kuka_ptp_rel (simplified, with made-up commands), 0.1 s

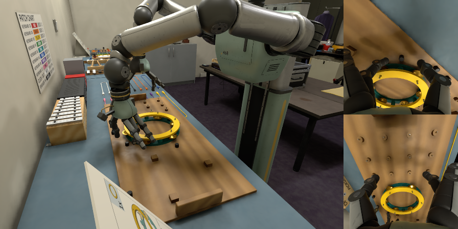R joints 122 35 -121 110 -71 20 -14, 506 -192 938, 0 0 -100, -100 9 0, 100, tips 0 -60 145, 23 100 131, 0 58 147, -23 103 129. L joints 106 1 -129 59 -66 32 -91, 653 78 864, -1 3 -100, 50 -87 -3, 65, tips 0 48 145, 23 -102 129, 0 -35 147, -23 -103 129. Torso joints 661. Base. Camera 769 685 1239, -39 -81 -43, -90 44 0

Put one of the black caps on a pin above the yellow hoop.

R: GRIP(100.6)
L: PTP_REL {A1 -0.38, A2 -0.02, A3 -0.03, A4 -0.03, A5 0.25, A6 -0.30, A7 0.13}
L: GRIP(46.8)
L: SET_thumb({thumb_x 0.0, thumb_y -1.8, thumb_z 0.0})
L: SET_middle({middle_x 0.0, middle_y 2.9, middle_z 0.1})
